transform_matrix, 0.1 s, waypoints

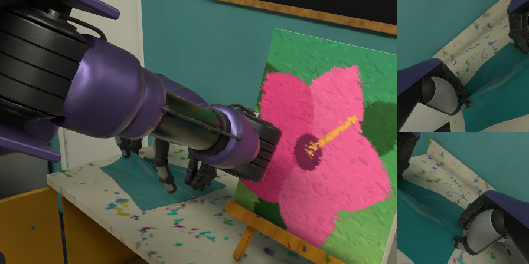R 664 210 50, 3 1 -100, 100 -1 3, 38, tips 27 50 218, 37 114 220, 7 114 220, -22 114 213, -48 118 191. L 664 481 62, 0 0 -100, -100 1 0, 0, tips 26 -68 218, 37 -91 221, 7 -88 219, -22 -88 213, -48 -91 191. Camera -277 -1143 824, 56 75 -36, 80 -60 -2
right matrix: 0.012 1.000 0.028 0.664 1.000 -0.013 0.014 0.210 0.015 0.028 -1.000 0.050; gripper: 0.038; thumb: 0.027 0.050 0.218; index: 0.037 0.114 0.220; middle: 0.007 0.114 0.220; ring: -0.022 0.114 0.213; little: -0.048 0.118 0.191
left matrix: -0.012 -1.000 0.002 0.664 -1.000 0.012 0.001 0.481 -0.001 -0.001 -1.000 0.062; gripper: 0.000; thumb: 0.026 -0.068 0.218; index: 0.037 -0.091 0.221; middle: 0.007 -0.088 0.219; ring: -0.022 -0.088 0.213; little: -0.048 -0.091 0.191

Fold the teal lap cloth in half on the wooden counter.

right matrix: 0.008 1.000 0.029 0.657 1.000 -0.008 -0.001 0.211 -0.001 0.029 -1.000 0.038; thumb: 0.026 0.050 0.218; middle: 0.007 0.113 0.220
left matrix: -0.020 -1.000 0.003 0.664 -1.000 0.020 0.001 0.481 -0.001 -0.003 -1.000 0.061; thumb: 0.027 -0.085 0.214; index: 0.036 -0.080 0.217; middle: 0.007 -0.084 0.217
